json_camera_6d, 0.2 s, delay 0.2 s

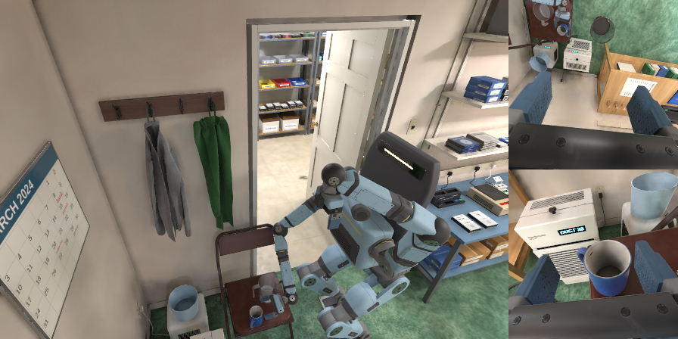R 60 815 1580, -94 33 -5, -23 -54 81, 94. L 254 163 957, 0 84 54, 26 52 -81, 94. Camera 2139, 0 -84 -54
{"right": {"position": [0.060, 0.815, 1.580], "rotation": [-0.243, -0.775, -0.583, -0.232, -0.538, 0.811], "gripper": 0.094}, "left": {"position": [0.254, 0.163, 0.957], "rotation": [0.964, -0.145, 0.222, 0.265, 0.522, -0.811], "gripper": 0.094}}

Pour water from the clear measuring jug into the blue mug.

{"right": {"position": [0.036, 0.785, 1.557], "rotation": [-0.436, -0.647, -0.626, -0.400, -0.483, 0.779], "gripper": 0.094}, "left": {"position": [0.254, 0.163, 0.956], "rotation": [0.964, -0.145, 0.221, 0.265, 0.522, -0.811], "gripper": 0.094}}
